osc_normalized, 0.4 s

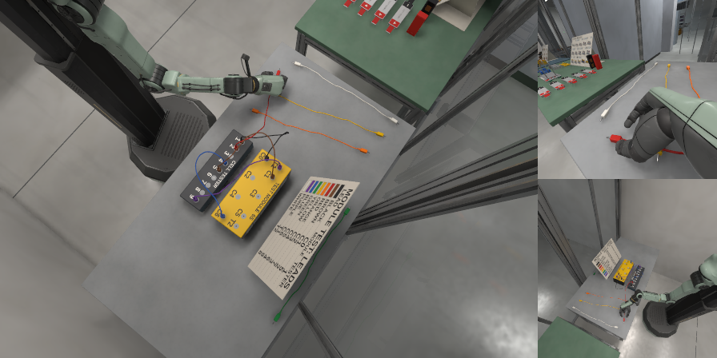R 604 199 45, -4 69 -73, 100 2 -4, 16, tips 19 31 149, 20 81 150, 8 52 89, -13 48 80. Base. Camera 781 -509 1289, -6 21 -98, 96 29 0

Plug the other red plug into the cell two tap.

[0.004, 0.032, -0.058, 0.084, 0.011, 0.015, 0.72, 0.000, 0.000, 0.000, 0.000, 0.000, 0.000, 0.000, 0.000, 0.000, 0.000, 0.000, 0.000, 0.000, 0.000, 0.000]
